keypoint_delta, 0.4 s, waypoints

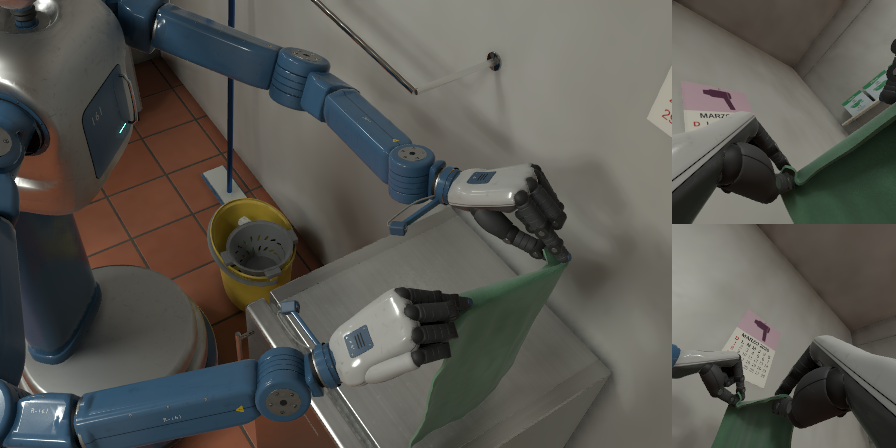R 216 869 609, 91 22 36, 28 -95 -12, 0, tips 20 53 178, 24 72 178, 9 64 89, -14 61 79, -31 59 72. L 384 870 719, 74 44 -51, -38 90 22, 0, tips 18 -54 177, 24 -73 178, 9 -64 89, -15 -61 79, -31 -59 72. Camera 2176, 3 75 66, 100 -4 0

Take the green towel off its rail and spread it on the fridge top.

R499500500t505532488i506472488m500500500r500500500l501500500 L500500500500500500500500500t506470488i505529486m500500500r500500500l501500500
